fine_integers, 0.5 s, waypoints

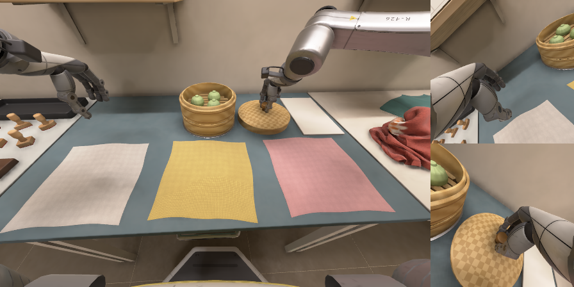R 615 -193 858, 0 0 -100, 100 0 0, 13, tips 16 35 134, 26 67 135, 6 61 134, -11 46 61. L 472 318 954, 10 0 -99, -99 0 -10, 55, tips 13 -15 134, 24 -86 136, 7 -86 135, -11 -87 131. Base. Head 0 46. Camera 135 1 1155, 69 0 -72, 0 -100 0
61539,-19312,85837,22198,22205,-6,1342,1601,3475,13353,2592,6732,13492,624,6141,13448,-1077,4583,6052,47154,31829,95376,-21676,21720,-1116,5479,1271,-1493,13420,2447,-8602,13557,681,-8582,13535,-1146,-8691,13115,0,0,0,-1,8004

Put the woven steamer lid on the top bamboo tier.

61403,-19331,89169,22197,22198,-14,0,1403,4884,12950,2402,5632,13126,609,5586,13197,-1074,4539,6071,47099,31883,95433,-21657,21692,-1145,5494,1227,-1429,13391,2446,-8618,13558,679,-8586,13531,-1149,-8632,13113,0,0,0,-1,8000
